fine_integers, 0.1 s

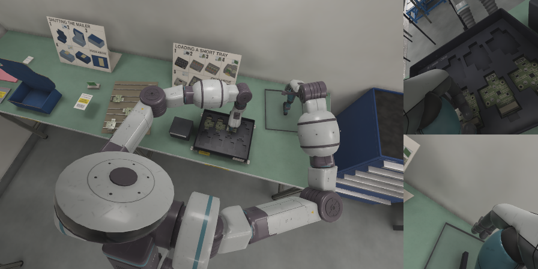R 787 -484 238, 0 0 -100, 100 0 0, 119, tips 21 -14 152, 30 130 154, 6 130 155. L 683 -233 48, 31 0 -95, 95 9 31, 0, tips 24 -42 134, 28 -70 135, 9 -55 81. Base. Camera 103 -201 1112, 39 11 -91, 25 -97 -1
78748,-48383,23773,-22209,-22217,-4,11900,2134,-1358,15191,2992,12957,15361,577,13026,15452,68274,-23257,4797,19491,21357,3103,0,2443,-4232,13351,2760,-7011,13493,892,-5490,8131,0,0,0

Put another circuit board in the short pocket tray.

78750,-48367,23781,-22208,-22215,-2,11900,2124,-1353,15192,2996,12954,15362,572,13023,15453,68274,-23264,4785,19489,21355,3102,6,2443,-4132,13351,2760,-7111,13493,890,-5492,8121,5,-1,0
